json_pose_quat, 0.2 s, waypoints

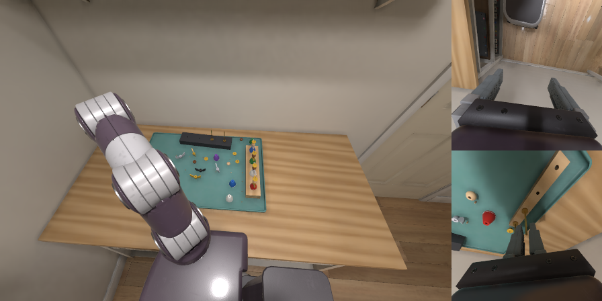R 362 -503 886, 23 -25 -94, 73 68 -1, 15. L 404 88 1074, 0 0 -100, 0 100 0, 94. Base. Head -86 52. Camera -53 -77 1588, 4 -61 -79, -100 -7 0
{"right": {"position": [0.362, -0.503, 0.886], "rotation": [0.158, 0.391, 0.904, -0.071], "gripper": 0.015}, "left": {"position": [0.404, 0.088, 1.074], "rotation": [0.001, 0.000, -1.000, -0.001], "gripper": 0.094}, "base": [0.000, 0.000, 0.000], "head": [-1.499, 0.909]}

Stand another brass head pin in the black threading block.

{"right": {"position": [0.362, -0.503, 0.878]}, "head": [-1.497, 0.909]}
